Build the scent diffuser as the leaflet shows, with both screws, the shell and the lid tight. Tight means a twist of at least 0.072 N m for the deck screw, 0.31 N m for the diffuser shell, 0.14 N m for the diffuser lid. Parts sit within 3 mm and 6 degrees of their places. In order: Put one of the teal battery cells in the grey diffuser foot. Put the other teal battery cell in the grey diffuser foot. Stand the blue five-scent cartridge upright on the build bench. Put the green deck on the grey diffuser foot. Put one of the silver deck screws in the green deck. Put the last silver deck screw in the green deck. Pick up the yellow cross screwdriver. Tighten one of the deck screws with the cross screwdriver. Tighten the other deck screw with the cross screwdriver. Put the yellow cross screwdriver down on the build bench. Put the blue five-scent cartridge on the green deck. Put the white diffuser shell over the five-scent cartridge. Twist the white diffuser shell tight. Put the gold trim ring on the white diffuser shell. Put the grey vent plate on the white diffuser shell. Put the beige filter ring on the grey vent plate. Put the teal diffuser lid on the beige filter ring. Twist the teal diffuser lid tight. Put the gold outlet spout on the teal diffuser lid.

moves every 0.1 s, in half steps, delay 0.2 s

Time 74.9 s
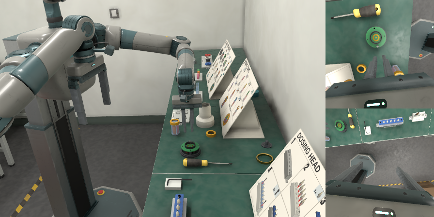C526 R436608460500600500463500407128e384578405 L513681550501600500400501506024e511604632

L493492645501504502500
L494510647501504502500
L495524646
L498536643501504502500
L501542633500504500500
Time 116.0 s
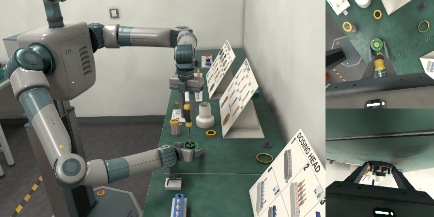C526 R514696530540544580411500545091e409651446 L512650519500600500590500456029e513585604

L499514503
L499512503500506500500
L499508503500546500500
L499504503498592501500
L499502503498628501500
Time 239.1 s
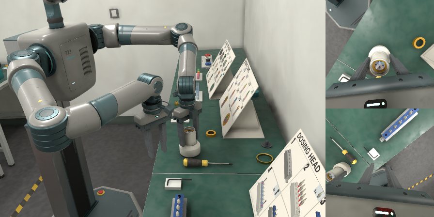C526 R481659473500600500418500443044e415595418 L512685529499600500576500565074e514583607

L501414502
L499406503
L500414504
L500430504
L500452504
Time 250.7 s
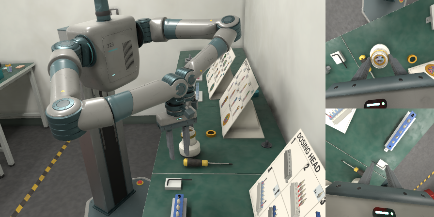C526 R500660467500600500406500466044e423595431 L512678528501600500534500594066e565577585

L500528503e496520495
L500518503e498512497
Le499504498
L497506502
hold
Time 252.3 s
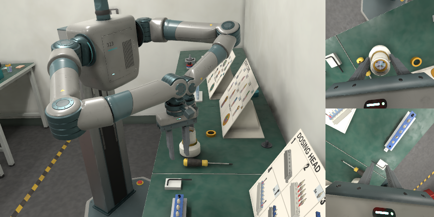C526 R500660467500600500406500466044e423594431 L512684528500600500534500594076e565581584

L504418502499498498500
L511412504500494500500
L535422507500480500500
L563442508500466500500
L597466510500450500500e524476569
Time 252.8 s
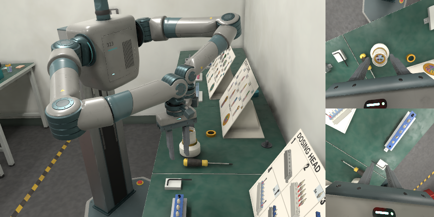C526 R500660467500600500406500466044e423594431 L513671528501600500532500595076e566573586

L621488512500440500460e525492574
L634500512500432500460e525502576
L638506512500430500471e521510569
L637512510500428500500e517514557
L640514508499426498500
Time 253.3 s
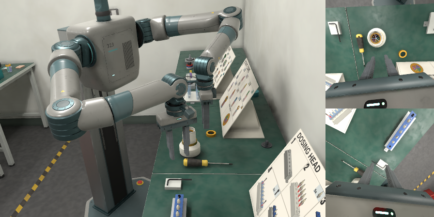C526 R500660467500600500406500466044e423595431 L534666529500600500495500600036e570568598

L639516506499426498500
L638518504499426498500
L641520505500428497500
L641524505500428497500e502526506
L636534506500430497500e500532497
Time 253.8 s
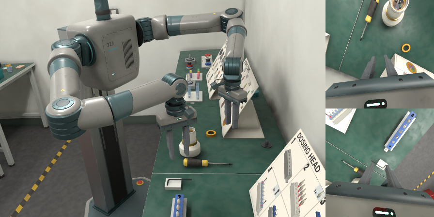C526 R500660467500600500406500466044e423594431 L562669530500600500447500585032e573571609

L628548504499434498500e499542486
L617564503499440498500e495554476
L604576502499446498500e492560466
L584572502499456498500e491558467
L562558503500466497500
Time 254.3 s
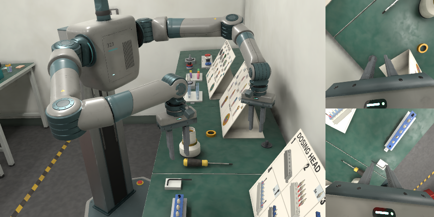C526 R500660467500600500406500466044e423595431 L588678530499600501415499552032e573578609

L540536503500478497500
L522518503
L508506501499494498500
L502502503499498498500
hold
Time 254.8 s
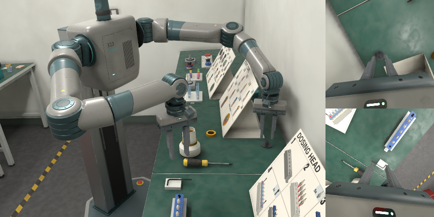C526 R500660467500600500406500466044e423595431 L599688531500600501406499534032e572586605

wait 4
L498496501
L500496503
L501496502
hold
hold
hold
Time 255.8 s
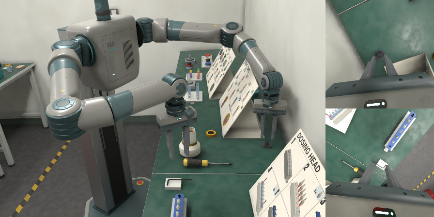C526 R500660467500600500406500466044e423595431 L599688531500600500406500534032e572587605

hold
L497498502
hold
L497496502
hold
L498498501
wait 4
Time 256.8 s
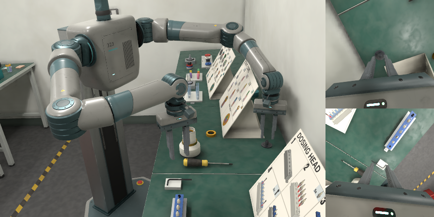C526 R500660467500600500406500466044e423595431 L600688531500600500406500534032e572587605

hold
hold
hold
L498496501
L497496500
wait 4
L501498502
hold
L500500503
hold
hold
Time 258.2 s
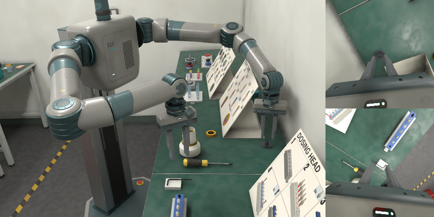C526 R500660467500600500406500466044e423595431 L600688531500600500406500534032e572587605

hold
L497496502
hold
hold
L498498504
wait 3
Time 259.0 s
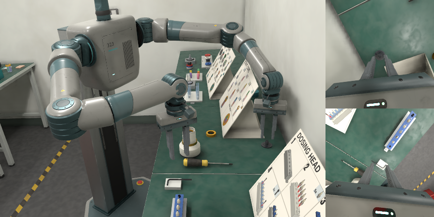C526 R500660467500600500406500466044e423595431 L599688531500600500406500534032e572587605

hold
hold
hold
L497496502
hold
L498498501
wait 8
L497498500
hold
hold
hold
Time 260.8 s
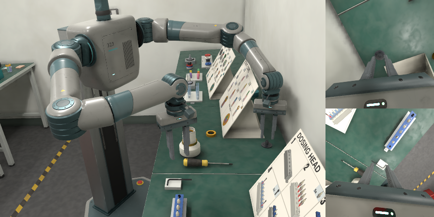C526 R500660467500600500406500466044e423595431 L599688531500600500406500534032e572587605

hold
L497496502
hold
L500498503
hold
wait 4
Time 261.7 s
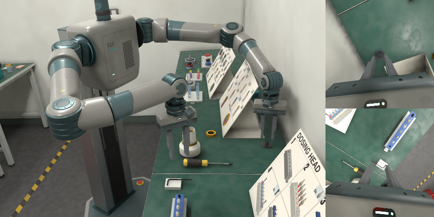C526 R500660467500600500406500466044e423595431 L599688531500600500406500534032e572587605

hold
L498498501497500500500
hold
hold
L498498501500500500500
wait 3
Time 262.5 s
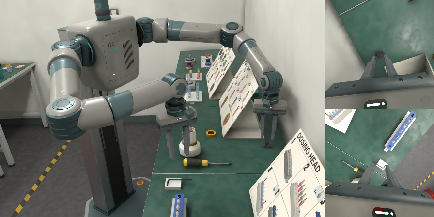C526 R500660467500600500406500466044e423595431 L599688531500600499406500534032e572587606

hold
L500496503
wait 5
L497498502
L495498504
hold
hold
hold
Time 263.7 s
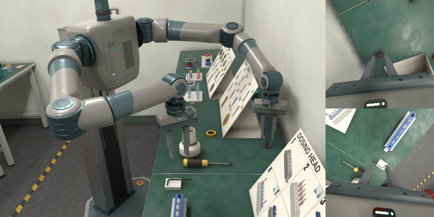C526 R500660467500600500406500466044e423595431 L599688531500600500406500534032e572587606

hold
hold
hold
hold
L500498503
L501498502
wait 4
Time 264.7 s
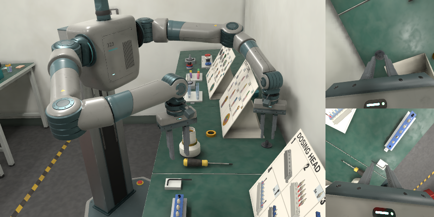C526 R500660467500600500406500466044e423595431 L600688531500600500406500534032e572587606

L498498501
hold
hold
hold
hold
hold
L497498500
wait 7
L497496502
hold
L498496504
hold
L498498504
hold
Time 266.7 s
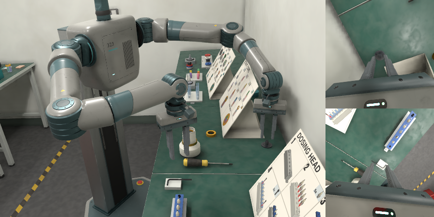C526 R500660467500600500406500466044e423595431 L599688531500600500406500534032e572587606

hold
hold
hold
hold
L500498503
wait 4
L498498501
hold
L500498500503500500500
hold
hold
L497498500500500500500
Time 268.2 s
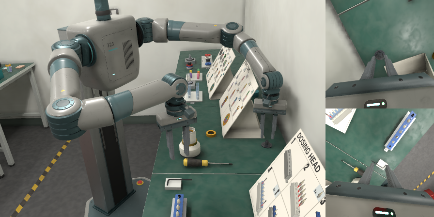C526 R500660467500600500406500466044e423595431 L600688531500600500406500534032e572587606

hold
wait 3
L497500502
hold
hold
hold
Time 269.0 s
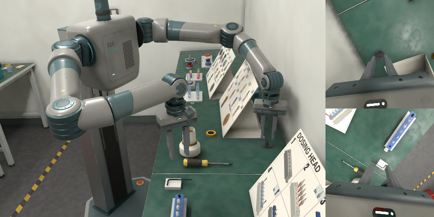C526 R500660467500600500406500466044e423595431 L599688531500600501406500534032e572587605

hold
hold
hold
hold
L498496501499500498500
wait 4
L497498502
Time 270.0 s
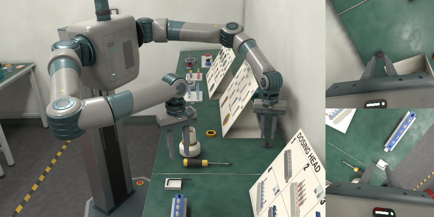C526 R500660467500600500406500466044e423595431 L599688531500600500406500534032e572587605

hold
hold
L500496503
hold
hold
hold
L498498501
hold
hold
L498498501
hold
hold
L498498501
hold
hold
L498498501498500501500
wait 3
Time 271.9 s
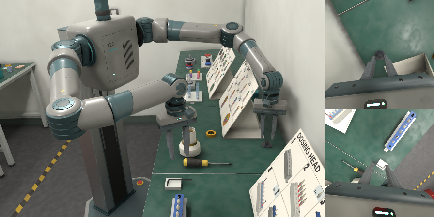C526 R500660467500600500406500466044e423595431 L599688531500600500406500534032e572587605

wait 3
L498496504
hold
hold
L498498501
hold
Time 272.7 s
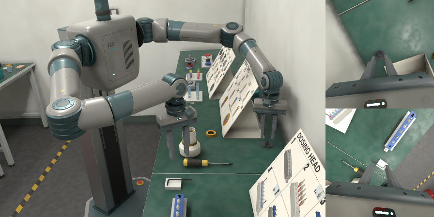C526 R500660467500600500406500466044e423595431 L599688531500600500406500534032e572587606

L497498500
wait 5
L498498504
hold
L498500504
hold
hold
L498498501
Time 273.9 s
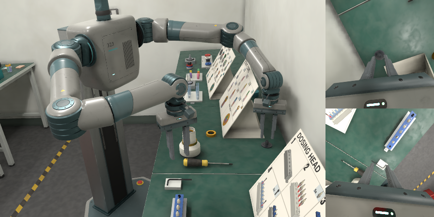C526 R500660467500600500406500466044e423595431 L599688531500600500406500534032e572587606

L498498501502500499500
L500502500504500499500
L499508498508500497500
L499522498514500495500
L499532498515500494500
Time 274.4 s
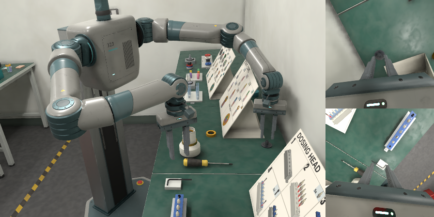C526 R500660467500600500406500466044e423595431 L599688531500600501406500534032e572587605

L500536500515500494500
L500532500
L498522501
L498512504
hold
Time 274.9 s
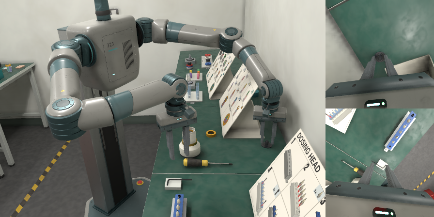C526 R500660467500600500406500466044e423595431 L600695531503599510406500534032e570591597

hold
hold
L498498501500500500468
hold
hold
hold
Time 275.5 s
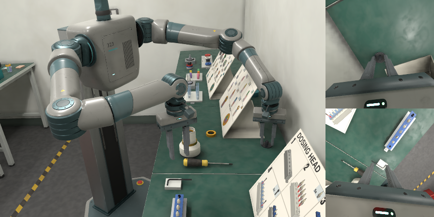C526 R500660467500600500406500466044e423595431 L600696531504599510406500534021e569592597

hold
L497492502e498496491
L500486503e498492491
L500472503
L500464503
L498466504
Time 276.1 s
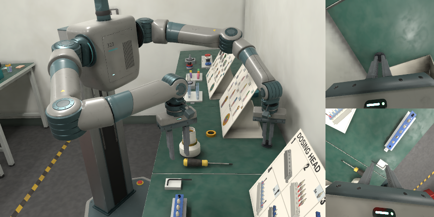C526 R500660467500600500406500466044e423594431 L600694531504599510406500534012e569590597

L498476504
L497486502
hold
hold
L498496501
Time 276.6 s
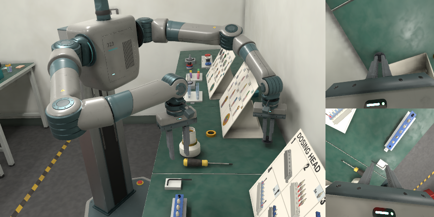C526 R500660467500600500406500466044e423594431 L600690531504599510406500534012e570588598

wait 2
L494490502
L487478502
L471452502
L452430499e507452512
L426416498e506438515
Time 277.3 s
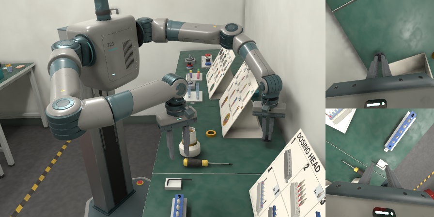C526 R500660467500600500406500466044e423594431 L599688531504599510406500534012e570587598

Re503500500 L403414500e505436514
L380426500e502444509
L365444496e496452495
L355456493e494464485
L350464492e491470474
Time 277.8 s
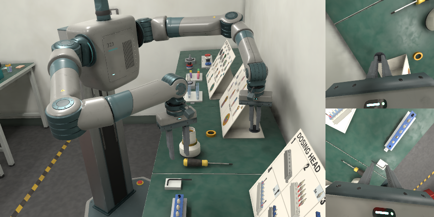C526 R500660467500600500406500466044e423594431 L582673530505599509406501534012e572575603

L347466492e488474464
L344466492e485476456
L346466490e481476447
L347466489e476476441
L350468490
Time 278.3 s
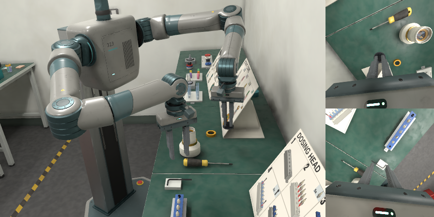C526 R500660467500600500406500466044e423594431 L549665528504599510406501534012e569566597

L352474493
L371480494
L396486498
L432490499
L460494500
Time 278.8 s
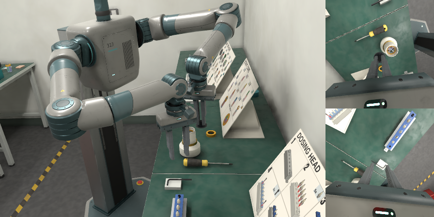C526 R500660467500600500406500466044e423595431 L524661526504599510406501534012e565562586

hold
hold
hold
hold
L495502506
L487504510
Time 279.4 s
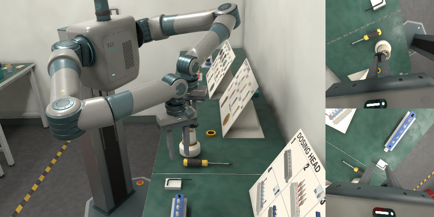C526 R500660467500600500406500466044e423594431 L517660525504599510406500534012e563562581

L481512514
L476518515
L478526514e496514488
L483530510
L489528508
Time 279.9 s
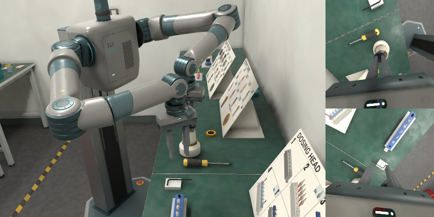C526 R500660467500600500406500466044e423594431 L514662527504599510406500534012e562563581

L493524508
L498518507
L499512506
hold
L500504503
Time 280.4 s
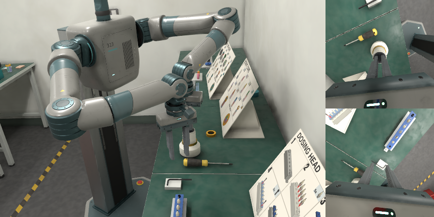C526 R500660467500600500406500466044e423594431 L512667528504599510406500534012e562566579

hold
hold
L501502504500500500514
hold
hold
hold
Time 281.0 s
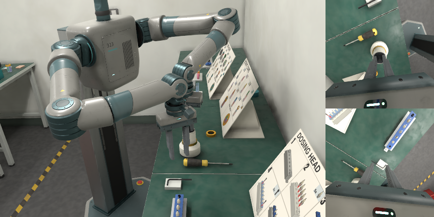C526 R500660467500600500406500466044e423594431 L513668528503599510406500534026e562567579

L500494503
L501488504
L505474514500498500500
L514456529500492500500
L531444552500486500500
L549438579497478500500
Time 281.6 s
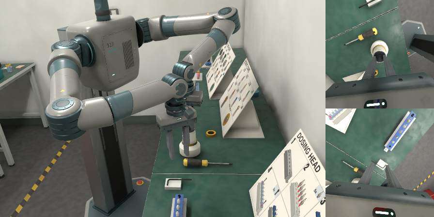C526 R500660467500600500406500466044e423594431 L513666529503599510406500533026e562566580

L561444602498474501538e541458629
L567454617498470501500e540464647
L572462626498466501500e535472661
L574464632500464500500
L578464634500464500500
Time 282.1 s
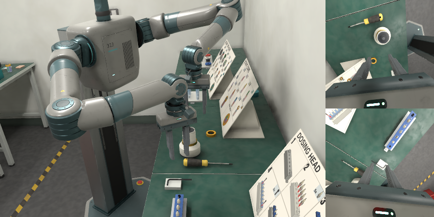C526 R500660467500600500406500466044e423595431 L524656546502600509402500518064e569558600

L580466630500466500500
L580468627500466500500
L582466623499466498500e481500679
L582464623499466498500e470502674
L581464622499466498500e459508670
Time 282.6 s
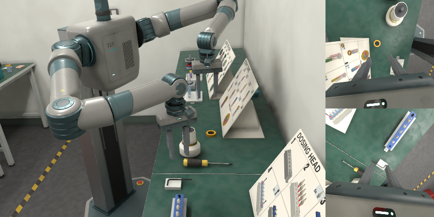C526 R500660467500600500406500466044e423595431 L540649571499600508400500494064e573555637

L582464623500464500500e452518663
L582466623500464500500e446528655
L582466626499464498500e439536643
L579468626500466497500e436540632
L577468627500466497500e432544620
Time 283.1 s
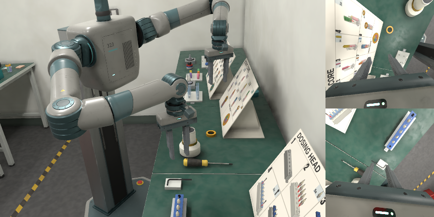C526 R500659467500600500406500466044e423595431 L557642596497600506405499470064e564558672

L577464627500466497500e433546605
L577462627500466497500
L578460629502464499500
L578462629502464499500
L578464624500464497500
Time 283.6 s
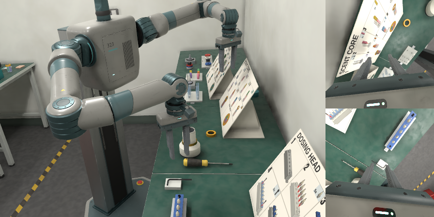C526 R500659467500600500406500466044e423595431 L573635621497600503415499448064e550567698

L581468622500466497500
L584470622500466497500
L586474625500464497500
L586480628500464497500
L581492629502464496500
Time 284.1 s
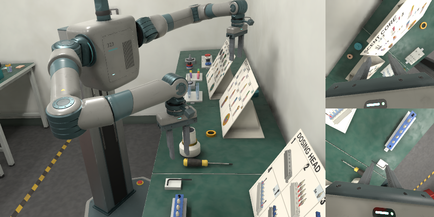C526 R500659467500600500406500466044e423595431 L589629645497600501430499429064e540576710

L578504624502466496500
L572530616502470496500
L566560603502472496500
L559588593503474498500
L556608588503476498500
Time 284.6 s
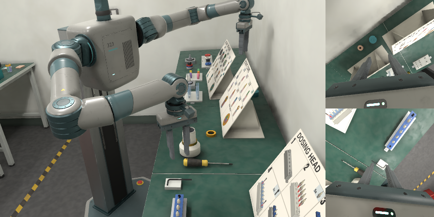C526 R500659467500600500406500466044e423595431 L605631670497600500448498415064e535579714

L553616585502478496500
L551620582502480496500
L550622577502480496500
L549624573502480496500
L550626570501480494500
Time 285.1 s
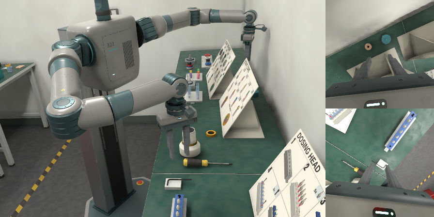C526 R500659467500600500406500466044e423595431 L617656689497600499464498407064e537580712

Re503502500 L549626569501480494500e563496441
L543614561502482493500
L537592550504486495500
L526564535
L516540521502496496500e528522467
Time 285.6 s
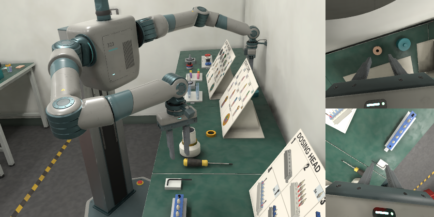C526 R500660467500600500406500466044e423595431 L625678700498600499475498403064e545580705

L507520510
L501508504
hold
hold
hold
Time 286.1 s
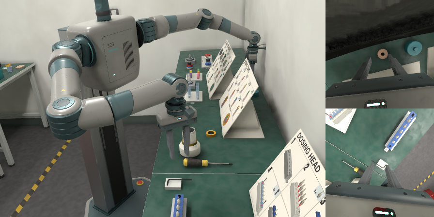C526 R500659467500600500406500466044e423595431 L628686704499600500478500402064e550582699

hold
hold
L496496498
L495496496
hold
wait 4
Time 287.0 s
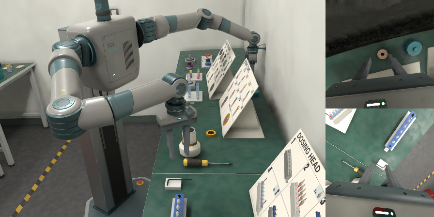C526 R500660467500600500406500466044e423595431 L627686704500600500478500402064e550582699

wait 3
L496502495
L496512491
L495530486
L492546483
L492552483
L494548485
L496534491
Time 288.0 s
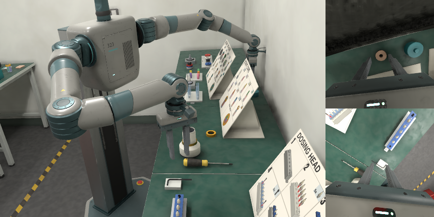C526 R500660467500600500406500466044e423595431 L627691702500600500478500402064e551584698

L494518495
hold
L496500498
hold
L497498500500500500460
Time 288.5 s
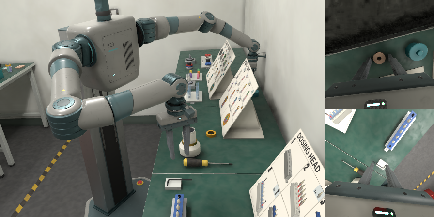C526 R500660467500600500406500466044e423595431 L627697700500600500478500402064e553586695

L497496500500500500460
L497496500500500500460
L497496500502500499490
L497496500502500499490
L497490500500500500490
